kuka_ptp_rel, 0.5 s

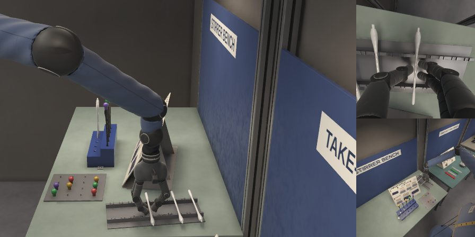R joints 88 56 -121 91 -57 -2 -44, 717 -507 37, -1 0 -100, -98 19 0, 9, tips 0 -16 176, 15 15 178, -15 15 178. Torso joints 912. Base. Camera 268 -1819 866, 36 87 -34, 93 -37 3

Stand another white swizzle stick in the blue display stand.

PTP_REL {A1 -0.26, A2 -0.12, A3 0.00, A4 -0.10, A5 0.21, A6 -0.10, A7 0.02}
GRIP(0.3)
SET_thumb({thumb_x 0.0, thumb_y 3.7, thumb_z -0.1})
SET_index({index_x 0.0, index_y -5.0, index_z 0.5})
SET_middle({middle_x 0.0, middle_y -3.7, middle_z -0.1})
